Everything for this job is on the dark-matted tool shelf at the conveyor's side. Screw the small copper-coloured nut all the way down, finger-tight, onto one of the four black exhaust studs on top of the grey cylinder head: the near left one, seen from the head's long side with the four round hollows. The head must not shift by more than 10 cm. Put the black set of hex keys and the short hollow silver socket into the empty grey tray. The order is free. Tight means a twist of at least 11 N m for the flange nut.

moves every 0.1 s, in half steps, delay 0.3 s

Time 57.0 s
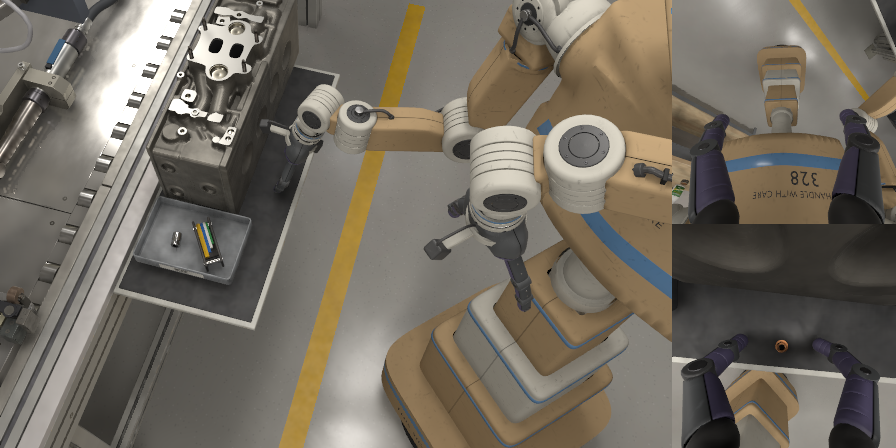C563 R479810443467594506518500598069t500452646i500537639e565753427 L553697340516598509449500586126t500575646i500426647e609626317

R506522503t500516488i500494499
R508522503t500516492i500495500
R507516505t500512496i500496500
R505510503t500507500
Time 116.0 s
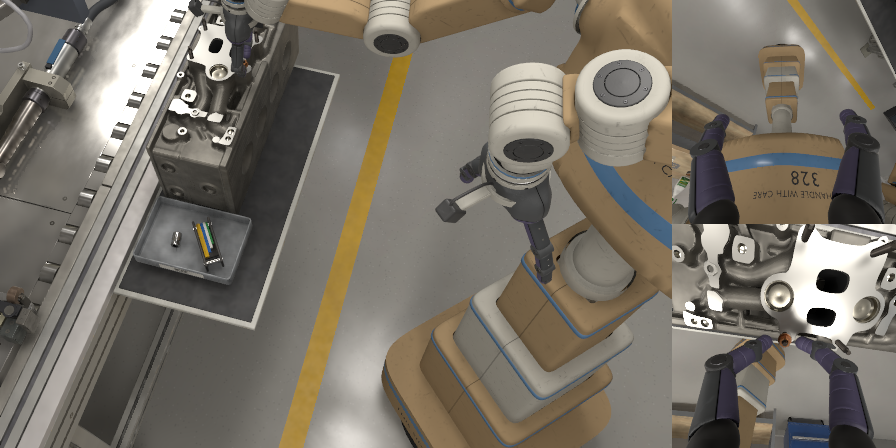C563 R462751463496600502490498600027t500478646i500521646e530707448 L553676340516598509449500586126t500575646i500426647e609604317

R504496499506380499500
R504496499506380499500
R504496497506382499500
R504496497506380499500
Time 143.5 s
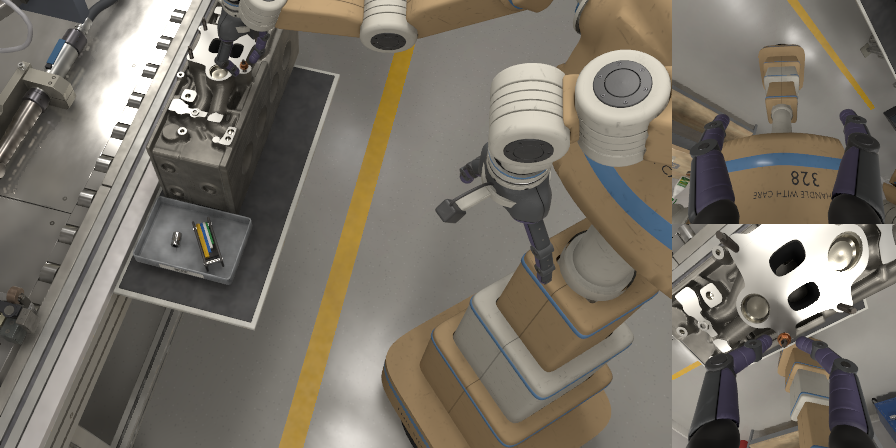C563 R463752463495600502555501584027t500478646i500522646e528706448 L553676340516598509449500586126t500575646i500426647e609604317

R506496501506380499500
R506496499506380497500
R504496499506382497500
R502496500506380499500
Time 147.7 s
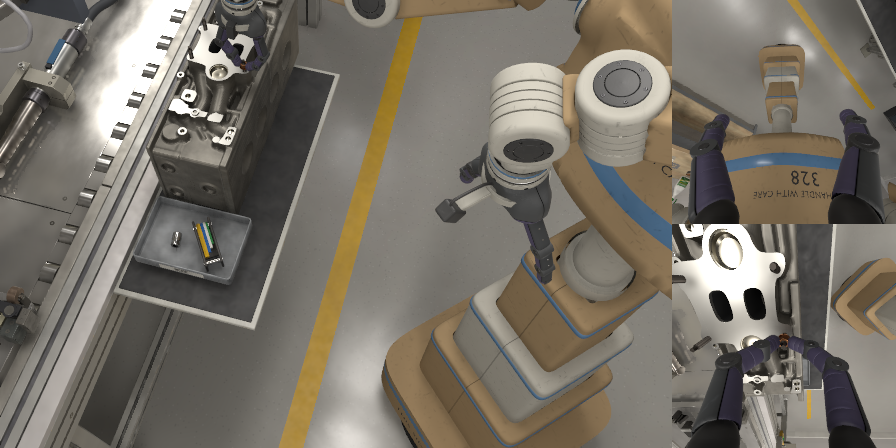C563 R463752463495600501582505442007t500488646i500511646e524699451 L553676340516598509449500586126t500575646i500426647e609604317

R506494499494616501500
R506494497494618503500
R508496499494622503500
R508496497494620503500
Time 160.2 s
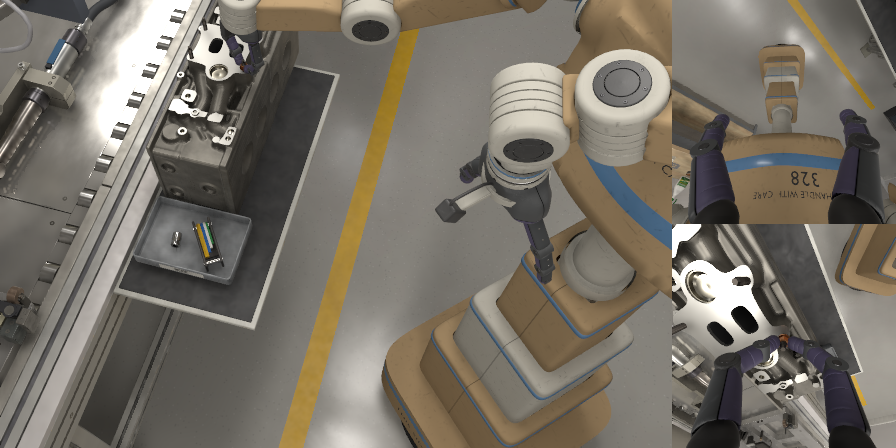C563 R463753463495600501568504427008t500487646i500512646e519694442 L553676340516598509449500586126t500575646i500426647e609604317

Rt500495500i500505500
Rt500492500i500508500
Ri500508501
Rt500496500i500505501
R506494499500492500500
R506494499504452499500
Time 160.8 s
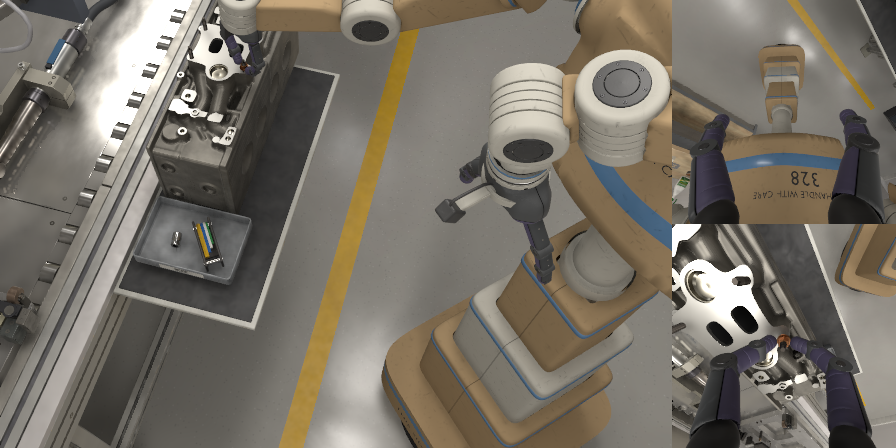C563 R463753463495600501568504427021t500480646i500518646e519694442 L553676340516598509449500586126t500575646i500426647e609604317

R506494499506406499500
R506494499506386499500
R508494499506382499500
R508496499506380499500
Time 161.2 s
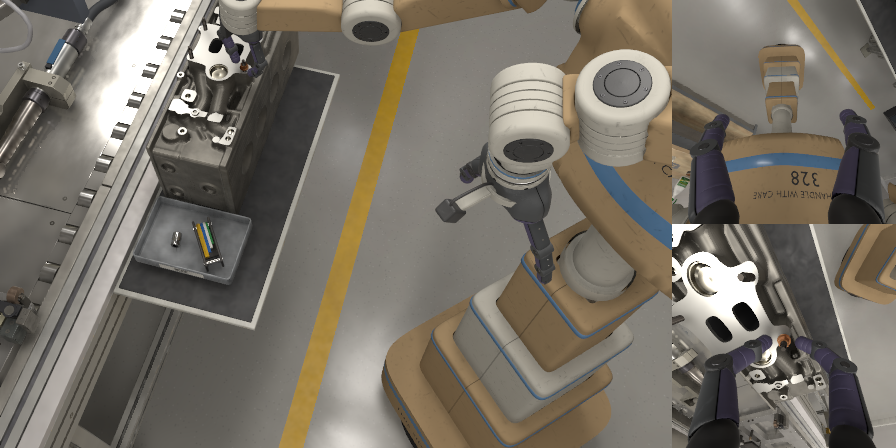C563 R463753463495600501584505446027t500478646i500521646e521696444 L553676340516598509449500586126t500575646i500426647e609604317

R506496499506382499500
R504496497504382499500
R504496499504380499500
R504496499506380499500
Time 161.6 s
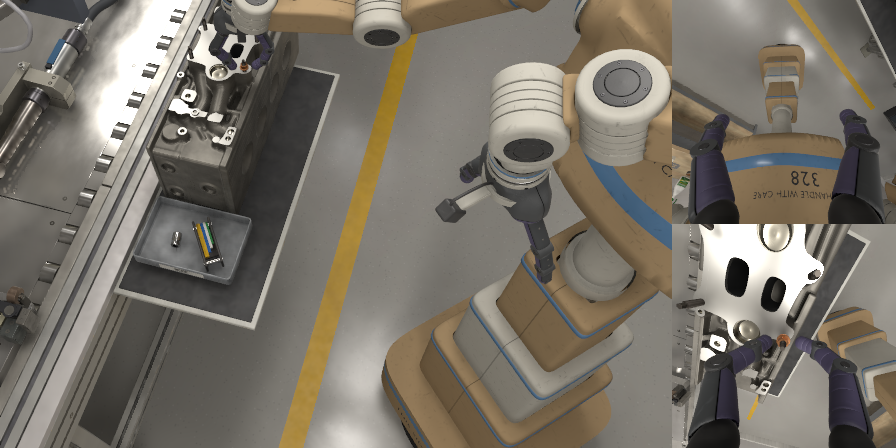C563 R463753464495600502595504531027t500478646i500521646e526703447 L553676340516598509449500586126t500575646i500426647e609604317

R506496499506382499500
R506496499506380499500
R504496499504380499500
R504496499504382499500
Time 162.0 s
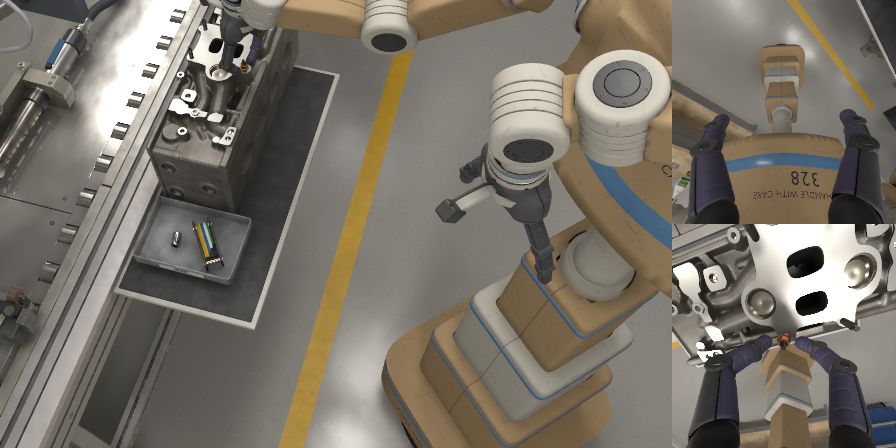C563 R462753463496600502535500594027t500478646i500521646e529707448 L553676340516598509449500586126t500575646i500426647e609604317

R504496499506378499500
R504496499506380499500
R504496499506380499500
R504496497506380499500
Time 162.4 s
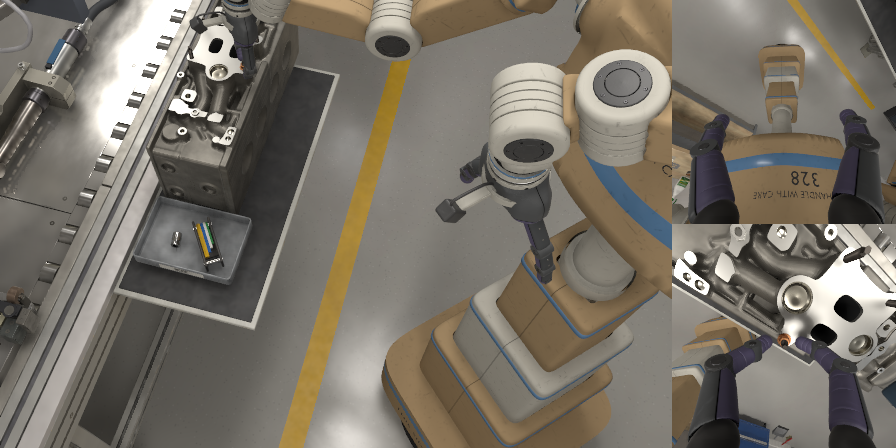C563 R462753463495600501448496586027t500478646i500521646e531709447 L553676340516598509449500586126t500575646i500426647e609604317

R506496497506382499500
R504496499506380499500
R504494499506378499500
R504494499506380497500
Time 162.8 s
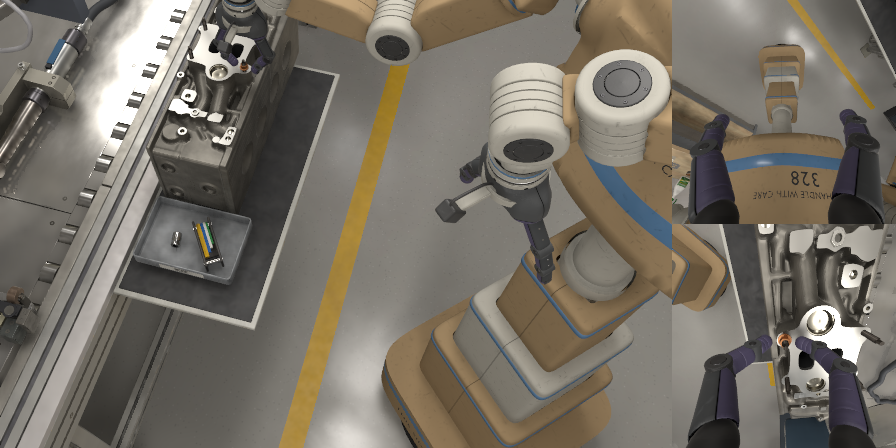C563 R463753463495600502403495523027t500478646i500521646e531709446 L553676340516598509449500586126t500575646i500426647e609604317

R506496499506382497500
R504496499506382499500
R504496497506380499500
R504496497508380499500e480472515
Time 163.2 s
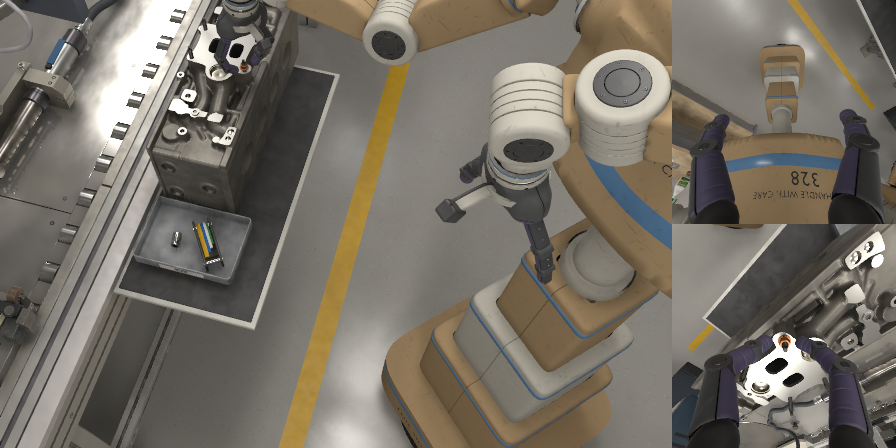C563 R463753462495600501428497430027t500478646i500521646e529708446 L553676340516598509449500586126t500575646i500426647e609604317

R506496499508380499500
R504496499506382497500
R504496499506380497500
R506494501506380497500
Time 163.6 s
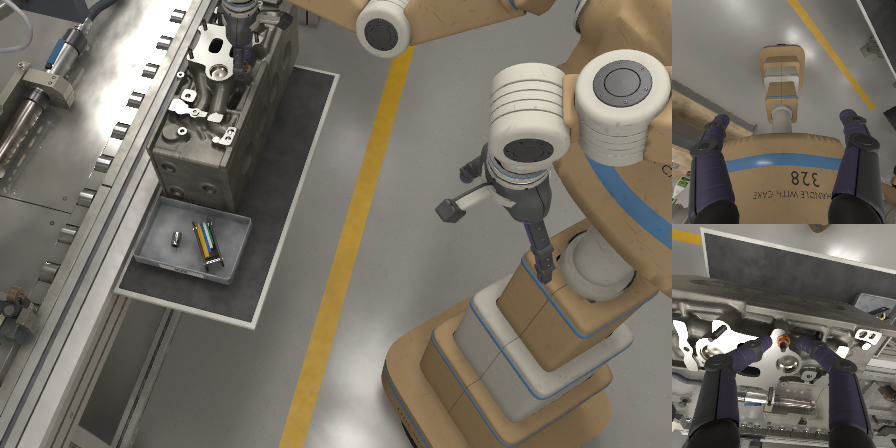C563 R463753463494600502510503401027t500478646i500521646e526703448 L553676340516598509449500586126t500575646i500426647e609604317

R506492499506380499500
R508494499506380499500
R508494499506388497500
R508494499502430498500
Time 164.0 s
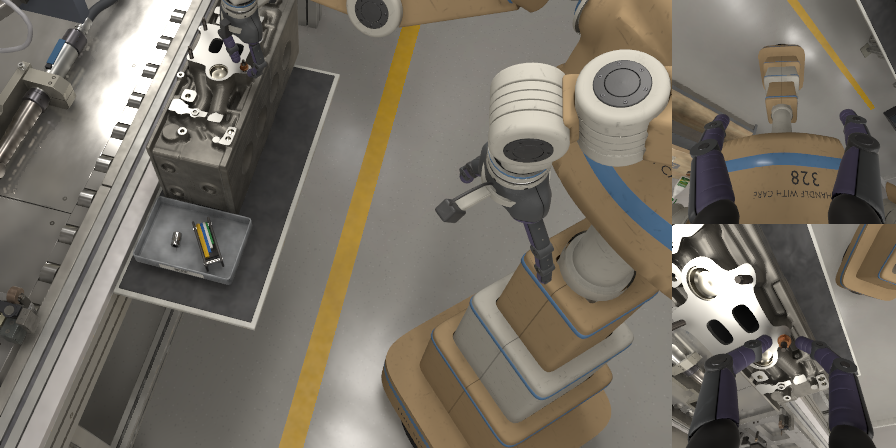C563 R463753463495600502578505437027t500478646i500521646e524698452 L553676340516598509449500586126t500575646i500426647e609604317

R508494499500476500500
R506494497
hold
Rt500504500i500495500
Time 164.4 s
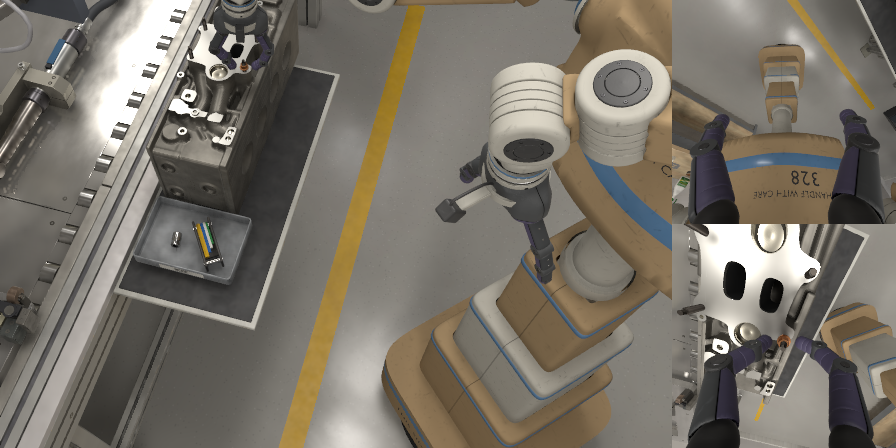C563 R463753464495600501600505508027t500478646i500521646e522691457 L553676340516598509449500586126t500575646i500426647e609604317

hold
Rt500504500i500495500
Rt500504500i500495500
Rt500504500i500495500
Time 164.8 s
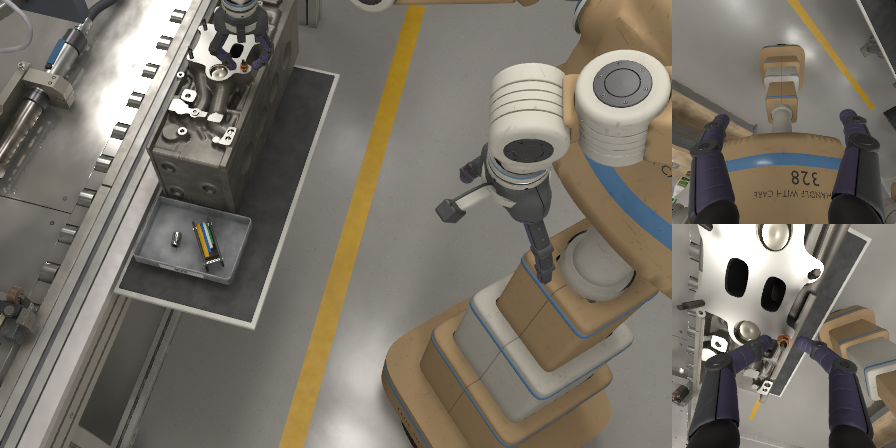C563 R463753463495600501600505508023t500480646i500519647e522691457 L553676340516598509449500586126t500575646i500426647e609604317

Rt500504500i500495500
Rt500504500i500499500
Rt500502501
Rt500503499i500493497
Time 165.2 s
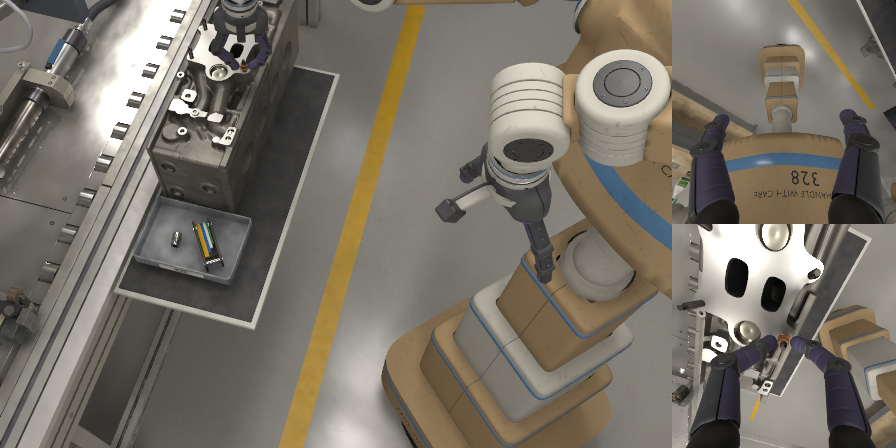C563 R463753464495600501600505508013t500485646i500514647e522691457 L553676340516598509449500586126t500575646i500426647e609604317

Rt500506497i500486495
R508496499500508500500t500510495i500482492e503508495
R506496499496550501500i500484493e504516487
R506496497494594503500t500510496
R506496497494616503500i500485494
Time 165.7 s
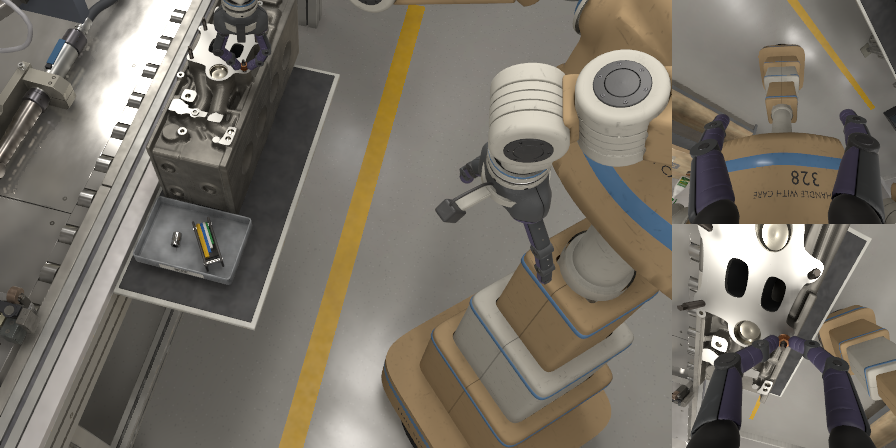C563 R463753464495600501600505506008t500487646i500511646e522692457 L553676340516598509449500586126t500575646i500426647e609604317

R506496497494620501500
R506496499494620501500
R506496499494618503500
R506496499496620503500
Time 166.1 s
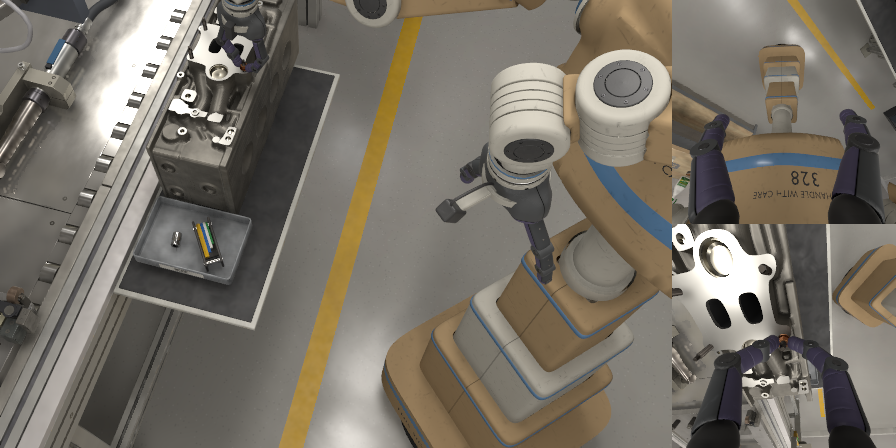C563 R463753463495600501574504433007t500487646i500511646e524698452 L553676340516598509449500586126t500575646i500426647e609604317

R506496499496620501500
R506496499494620501500
R506496499494620503500
R506496499494618503500
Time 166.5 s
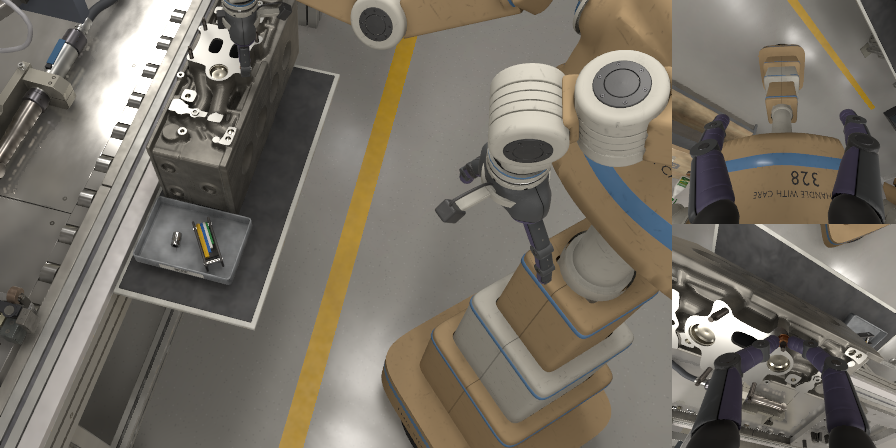C563 R463753463495600501505502400007t500487646i500511646e526703448 L553676340516598509449500586126t500575646i500426647e609604317

R506496499494620503500
R506496499494618501500
R506496499494618501500
R506496499494620501500
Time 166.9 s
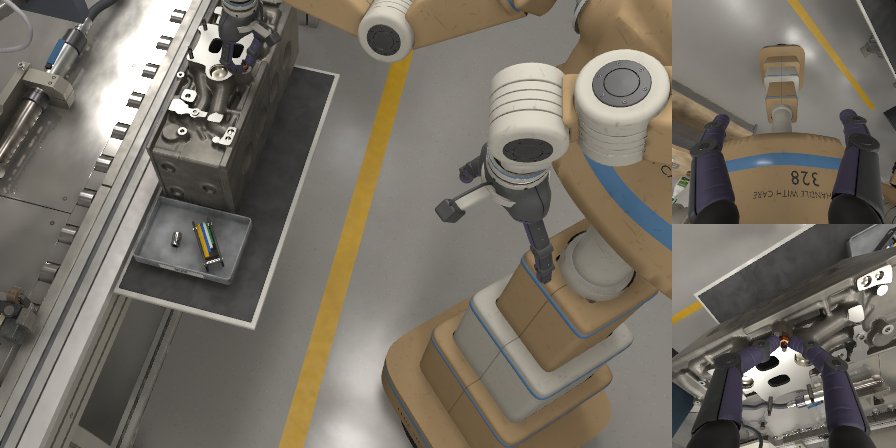C563 R463753462494600501418496443007t500488645i500512646e529708446 L553676340516598509449500586126t500575646i500426647e610604317

R506498499496618501500
R506498499496620501500
R506496499494620503500
R506496499494618503500
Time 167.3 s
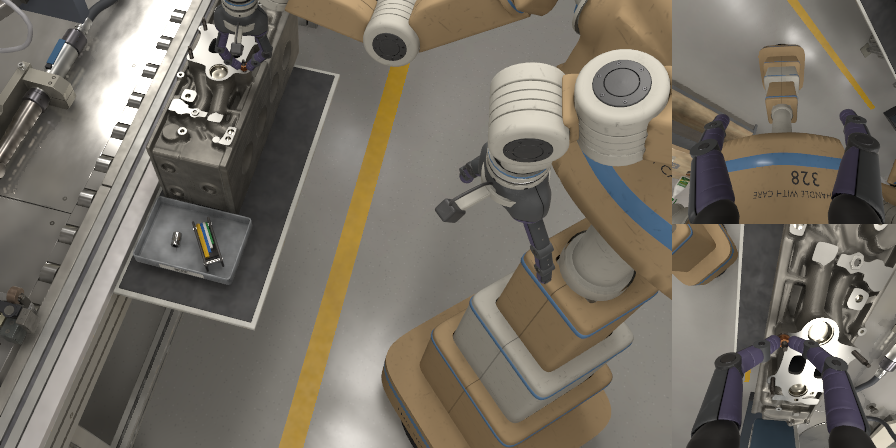C563 R462753463495600501404495528007t500488645i500512647e531709446 L553676340516598509449500586126t500575646i500426647e610604317

R506498499494620501500
R506498499494620501500
R506496499494620501500
R506496499494620501500
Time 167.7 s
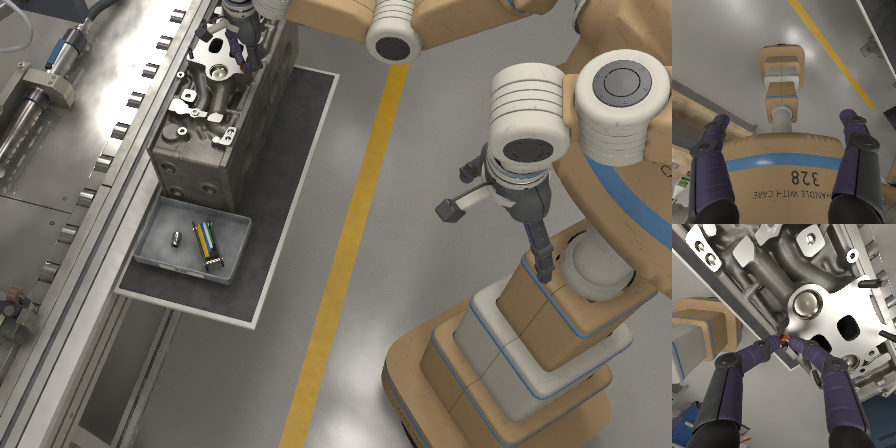C563 R462753463495600501452496588007t500488645i500512647e531709447 L553676340516598509449500586126t500575646i500426647e610604317

R506496499494618501500
R506496499494618501500
R506496499494620501500
R506496497494622501500
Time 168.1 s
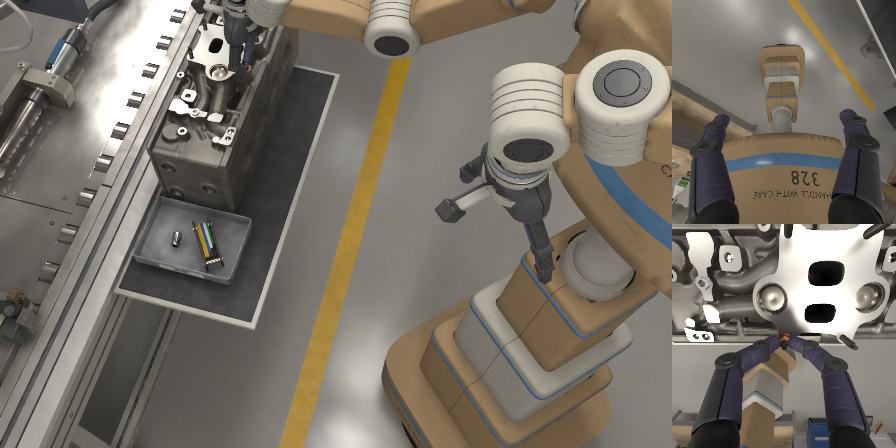C563 R462753463494600501549502587007t500488645i500512646e529707448 L553676340516598509449500586126t500575646i500426647e609604317

R506496497494620499500
R506496499494620499500
R506496499494618501500
R506496499494618501500
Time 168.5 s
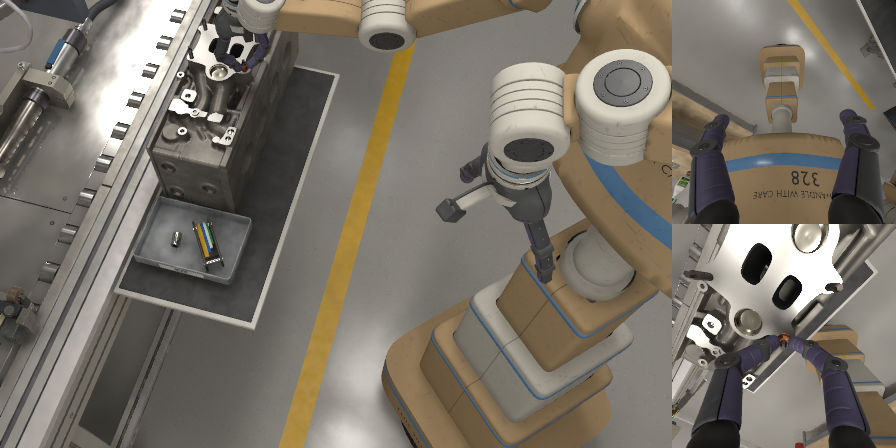C563 R463753463494600501599506516007t500487646i500511646e525702447 L553676340516598509449500586126t500575646i500426647e609604317

R506496499494614501500
R506496499498568498500
R506496499500526498500
hold
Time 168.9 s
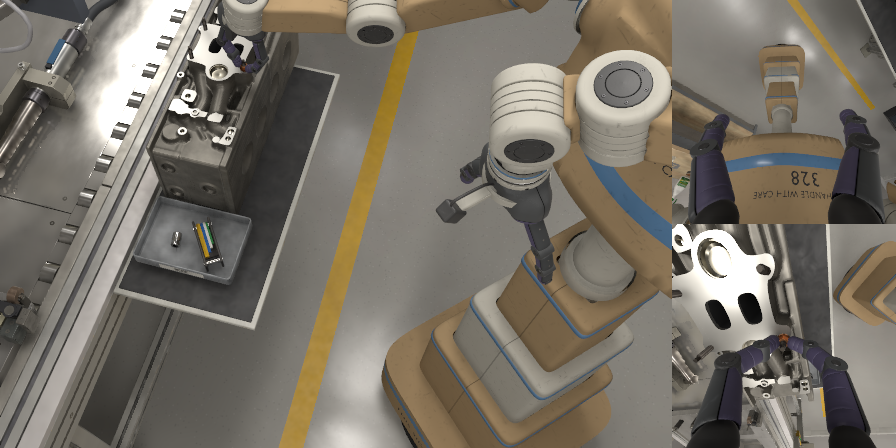C563 R463753463494600501575505435007t500487646i500511646e520695443 L553676340516598509449500586126t500575646i500426647e609604317

hold
Rt500508497i500490496
Rt500503499i500496499
Rt500499500i500501500
Rt500497500i500503500
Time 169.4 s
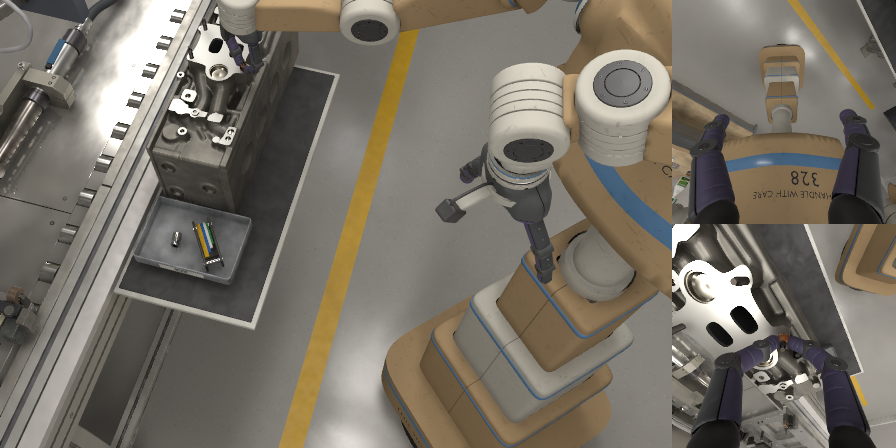C563 R463753463495600501567504426008t500487646i500511646e519693442 L553676340516598509449500586126t500575646i500426647e609604317

Rt500495500i500505500
Rt500491500i500509500
Rt500494500i500509500
Ri500506500
R508494499500492500500i500502500
R506494499502450500500
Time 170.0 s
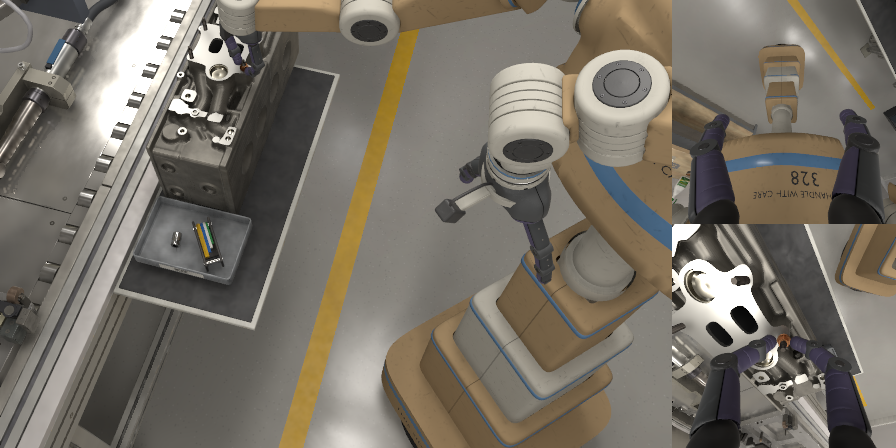C563 R463753463495600501568504426018t500482646i500516646e519693442 L553676340516598509449500586126t500575646i500426647e609604317

R506494501506406499500e518532516
R508496501506384499500
R508496499506380499500
R506496497506380499500
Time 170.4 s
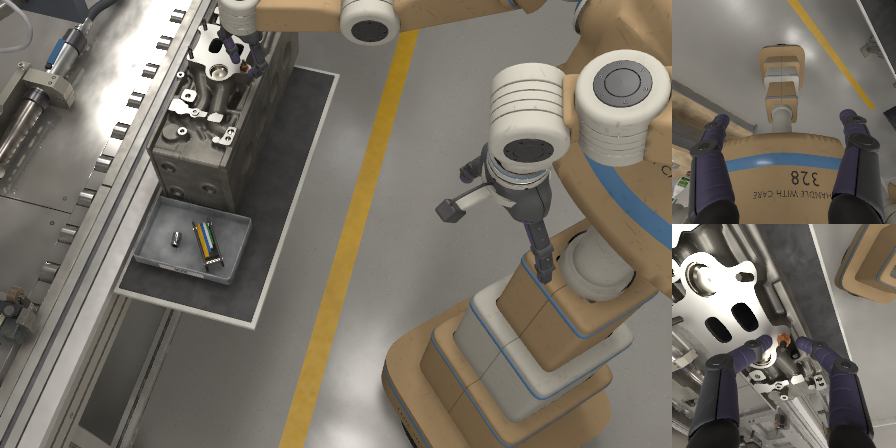C563 R463753463495600501578505438027t500478646i500522646e519694442 L553676340516598509449500586126t500575646i500426647e609604317

R506496497506378499500
R506496499504382499500
R506496499504380499500
R504496499506380499500
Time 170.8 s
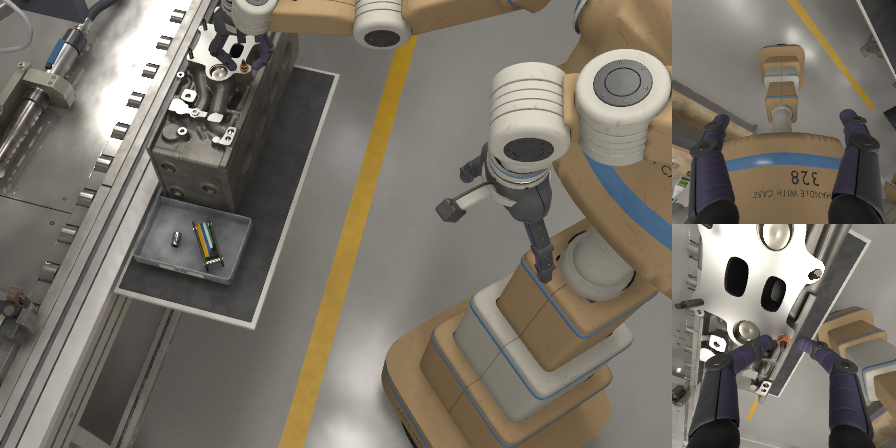C563 R463753463496600502595504531027t500478646i500521646e526703447 L553676340516598509449500586126t500575646i500426647e609604317

R504496499506380501500
R504496499506380499500
R504496499506380499500
R504496499504382499500
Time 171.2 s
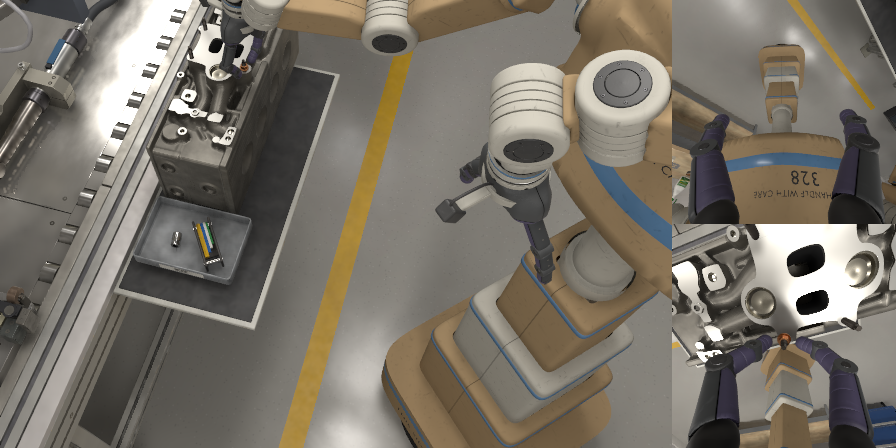C563 R462753463496600502535500594027t500478646i500521646e529707447 L553676340516598509449500586126t500575646i500426647e609604317

R504496499506382499500
R504496499506380499500
R504496499506380499500
R504496499506380499500
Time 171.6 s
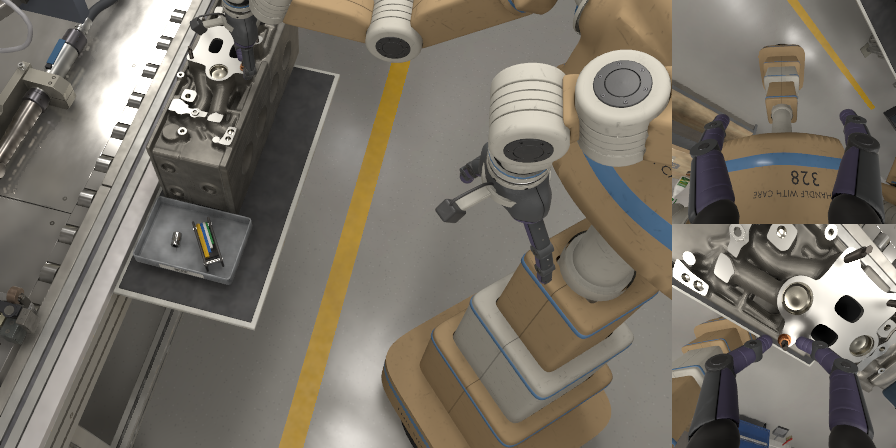C563 R462753463495600502458497591027t500478646i500521646e530709447 L553676340516598509449500586126t500575646i500426647e609604317

R504496499506378497500
R504496497506378497500
R504496499506380499500
R504496499506380499500
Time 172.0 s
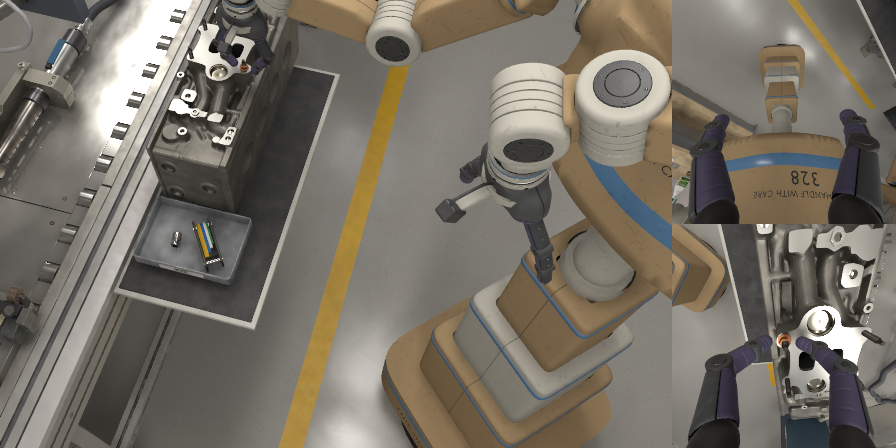C563 R463753463495600502401494513027t500478646i500521646e531709446 L553676340516598509449500586126t500575646i500426647e609604317

R504496499506382499500
R504494499506380499500
R506496499506382497500
R506496497508382497500e482470517
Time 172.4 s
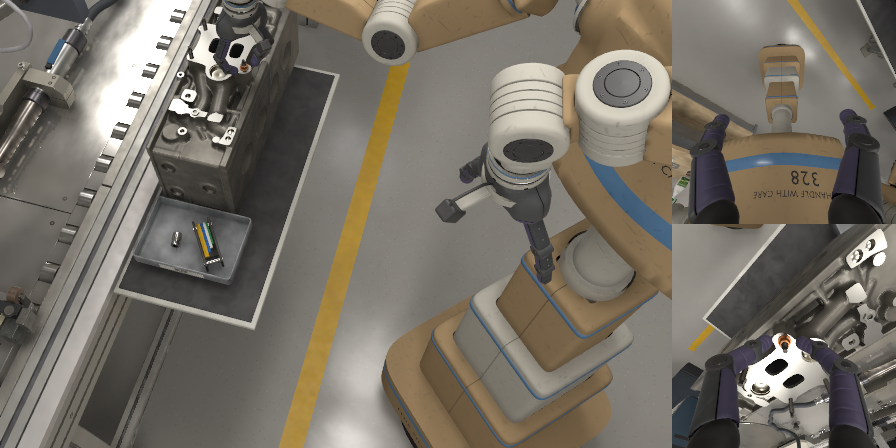C563 R463753462494600502429497430027t500478646i500521646e529708446 L553676340516598509449500586126t500575646i500426647e609604317

R506496499508380499500
R504494499506380499500
R504494499506380497500
R506494499506380497500
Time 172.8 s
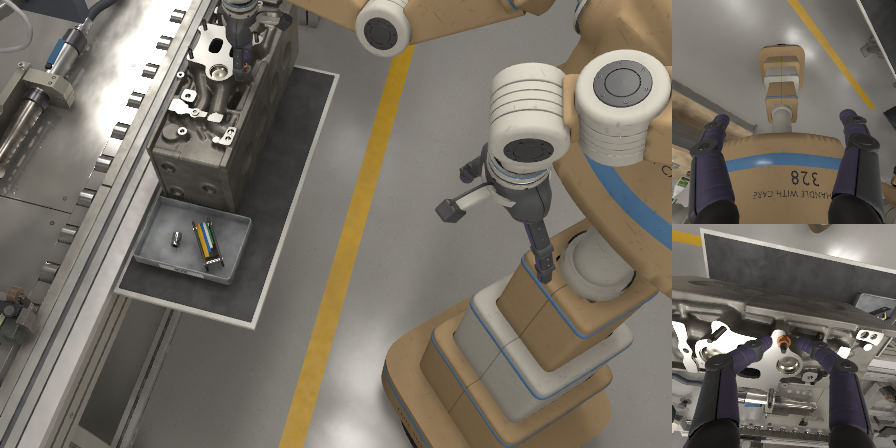C563 R463753463495600502510503401027t500478646i500521646e526703448 L553676340516598509449500586126t500575646i500426647e609604317

R508494499506382499500
R508494499506380499500
R508494499504390497500
R508496499502430498500
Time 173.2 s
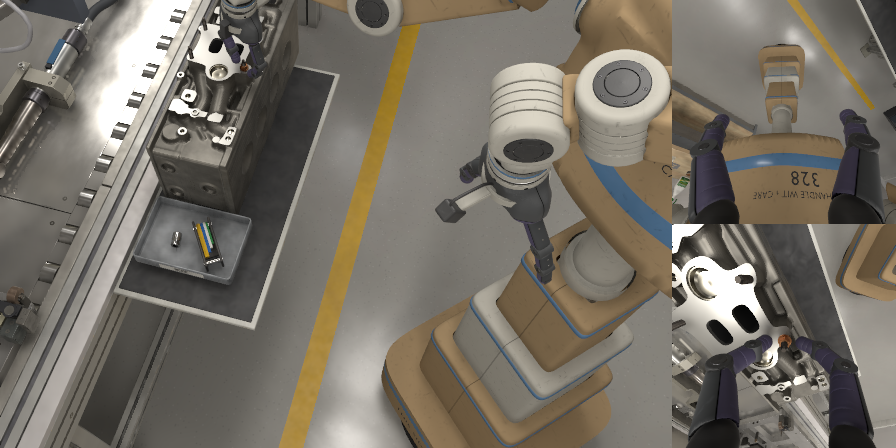C563 R463753463495600502584506446027t500478646i500521646e523696454 L553676340516598509449500586126t500575646i500426647e609604317

R508494499500476500500
hold
R506494497500500500500
hold
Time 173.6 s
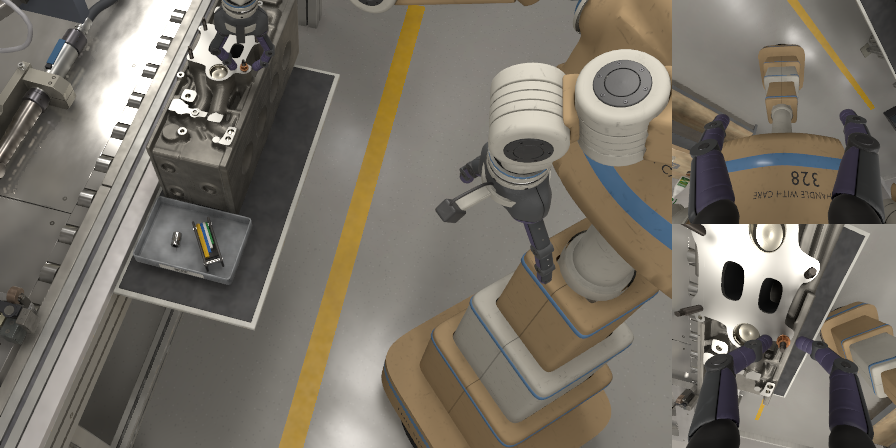C563 R463754464495600501600505508027t500478646i500521646e522691457 L553676340516598509449500586126t500575646i500426647e609604317

hold
Rt500505500i500496500
hold
Rt500505500i500496500
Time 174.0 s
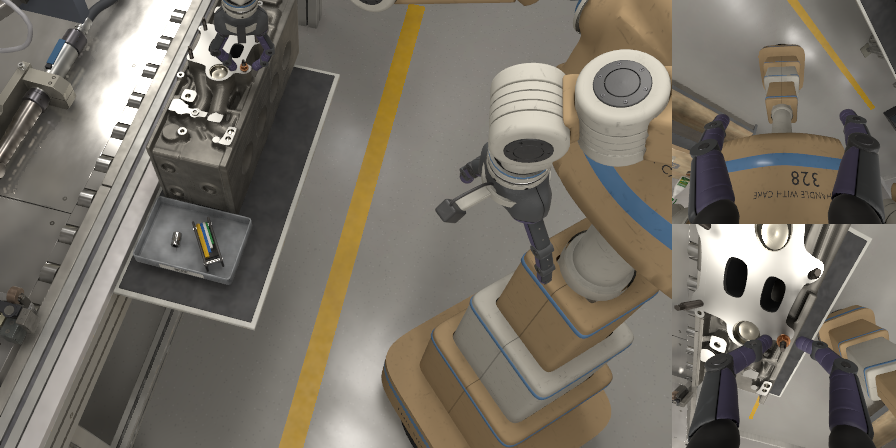C563 R463753464495600501600505509027t500478646i500521646e522691457 L553676340516598509449500586126t500575646i500426647e609604317

Rt500505500i500496500
Rt500505500i500496500
Rt500505500i500496500
Rt500499500i500496500
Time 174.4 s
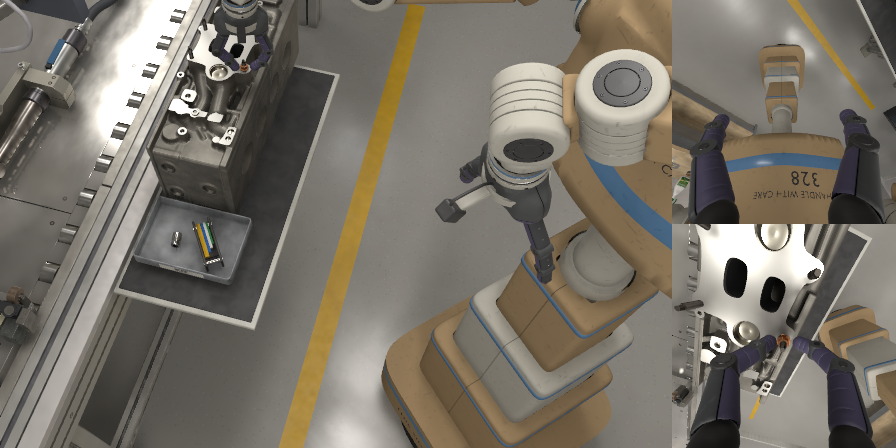C563 R463753464495600501600505508018t500483646i500518646e522691457 L553676340516598509449500586126t500575646i500426647e609604317

Ri500496500
Rt500504499i500497499
Rt500509497i500492496
Rt500510496i500490495
hold
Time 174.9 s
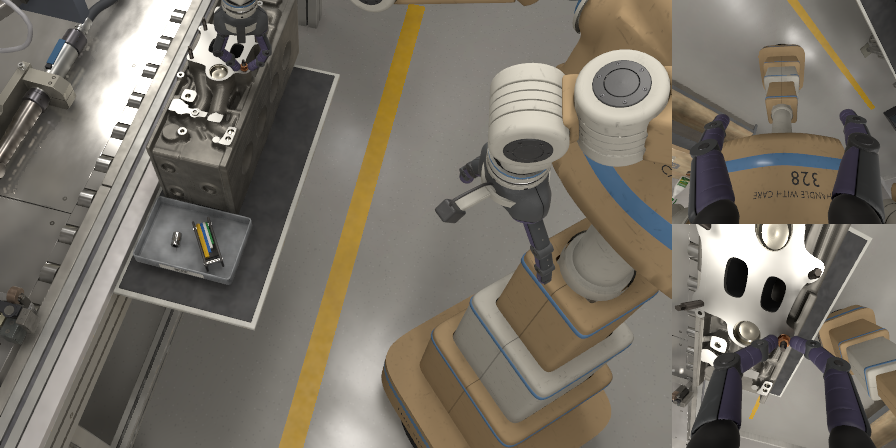C563 R463753464495600501600505508013t500485646i500514647e522691457 L553676340516598509449500586126t500575646i500426647e609604317

R508496499500508500500t500509497i500490497
R506496499498550502500e505516489
R506496499494594503500t500509497
R506496497494616501500t500510496i500487495e509532477
R506496497494620501500t500511495i500486494
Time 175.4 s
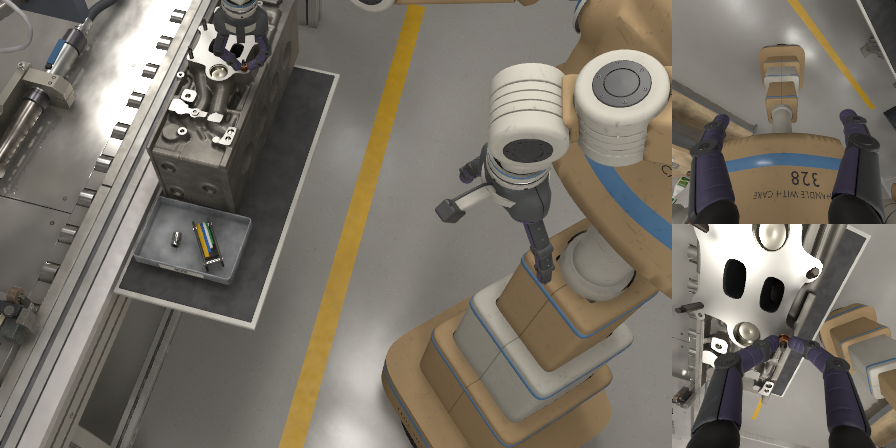C563 R463753464495600501600505493008t500488646i500512646e522692456 L553676340516598509449500586126t500575646i500426647e609604317

R506496497494620503500
R506496499494622503500
R506496497494620503500i500487494
R506496497494620503500
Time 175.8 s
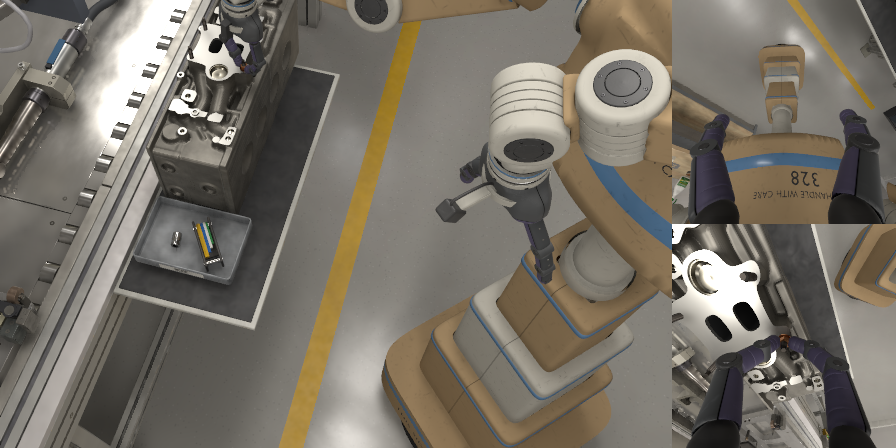C563 R463753463495600501557504418007t500488646i500512646e524700451 L553676340516598509449500586126t500575646i500426647e609604317

R506496497494620501500
R506496497494618501500
R504494497494620503500
R506494497494622503500
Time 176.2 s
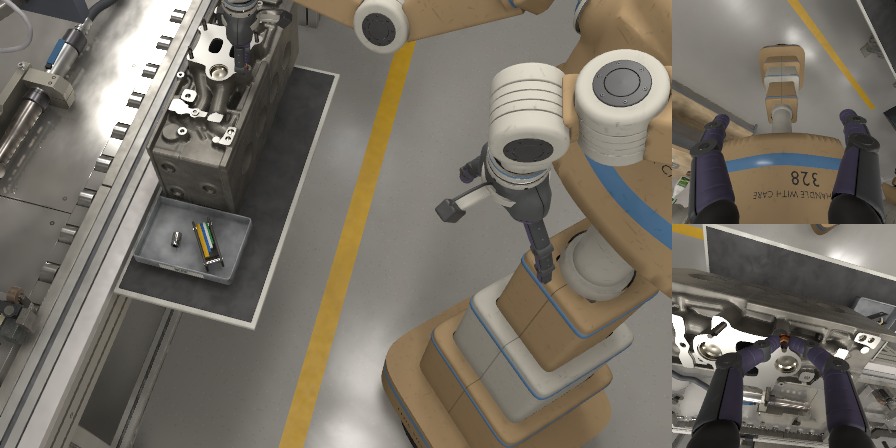C563 R463753463495600501472499404007t500488646i500512646e527705447 L553676340516598509449500586126t500575646i500426647e609604317

R506496497494622503500
R504496497494618501500
R504496497494618501500
R504496499494620503500
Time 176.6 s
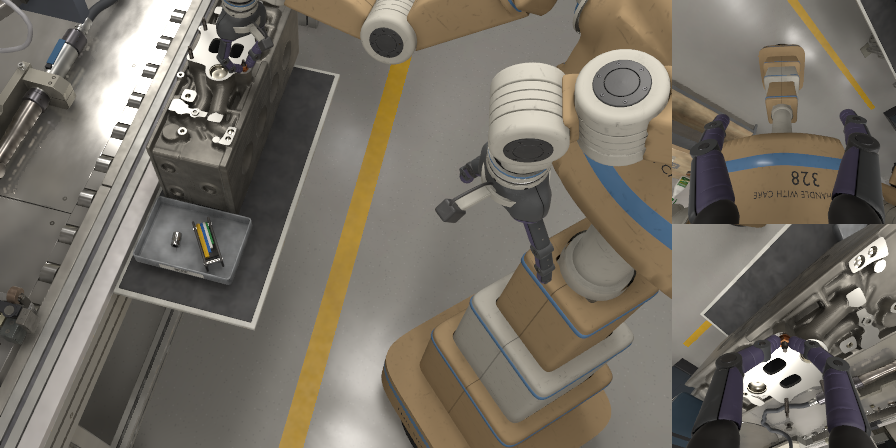C563 R463753462495600501407495463007t500489645i500512646e530709446 L553676340516598509449500586126t500575646i500426647e609604317

R506496499494620503500
R506496499494620503500
R504496499494618501500
R504496499494618501500
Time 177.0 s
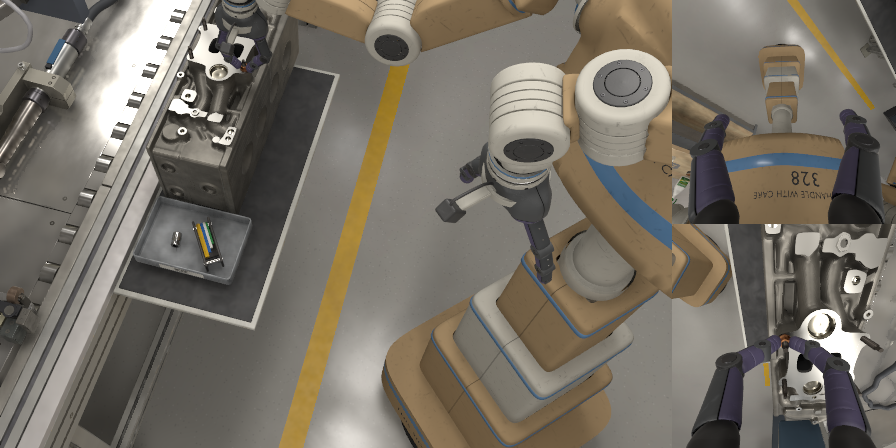C563 R462753462495600501413495549007t500489645i500513646e531710446 L553676340516598509449500586126t500575646i500426647e609604317

R504494499494620501500
R504494499494620503500
R504496499496620503500
R504496499494620501500
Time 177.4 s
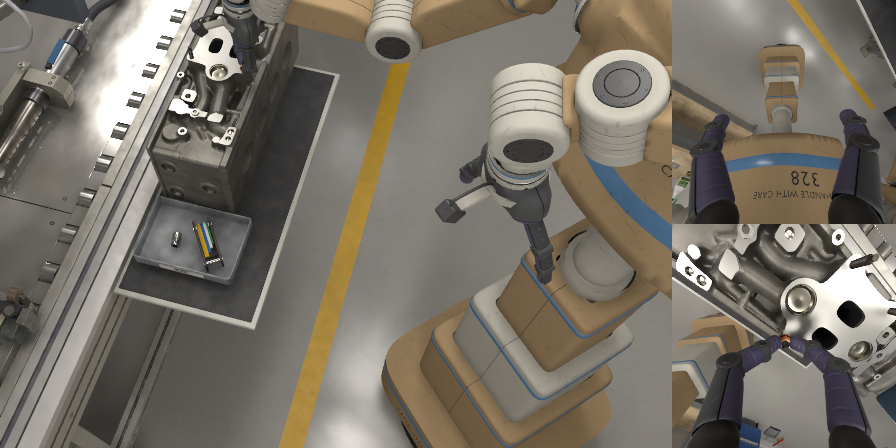C563 R462753463495600501473498596007t500489645i500513646e530709447 L553676340516598509449500586126t500575646i500426647e609604317

R506494499494618501500
R506494499494618501500
R506496499494620501500
R506496499494618501500
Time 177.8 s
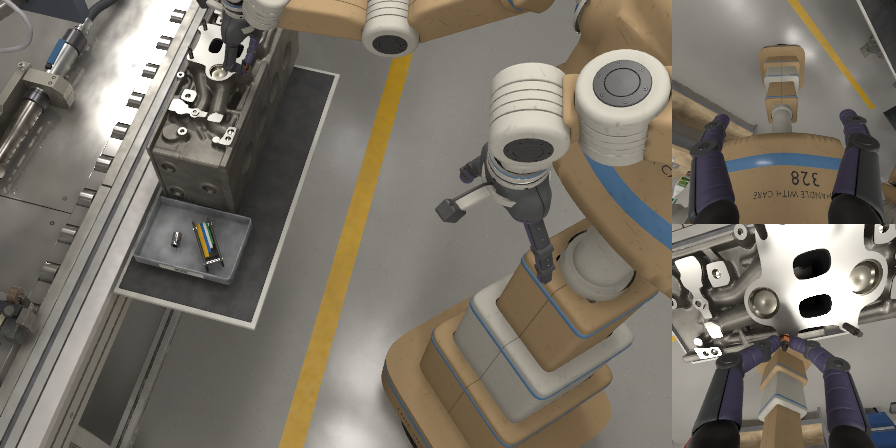C563 R462753463495600501567503574007t500489646i500512645e528705447 L553676340516598509449500586126t500575646i500426647e609604317

R506494499494618501500
R506494499494620501500e477470481
R506496497494620501500
R508496497494612501500
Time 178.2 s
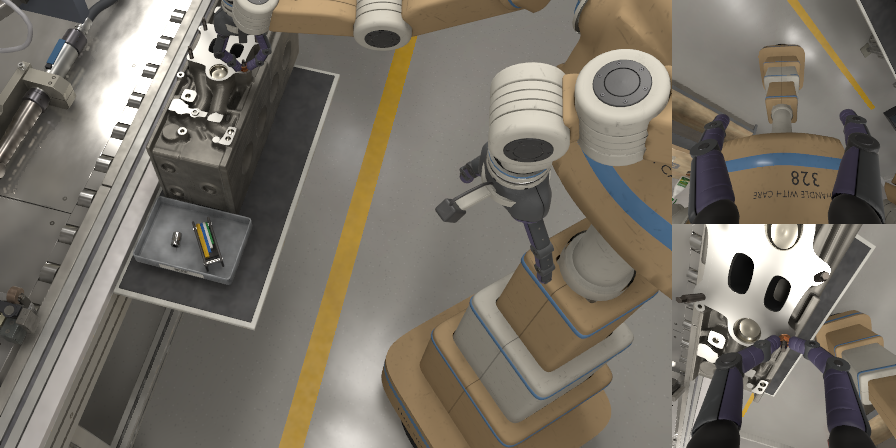C563 R463753464494600501600506494007t500488646i500512645e523700445 L553676340516598509449500586126t500575646i500426647e610604317

R508494497498572500500
hold
R506494497500502500500
hold
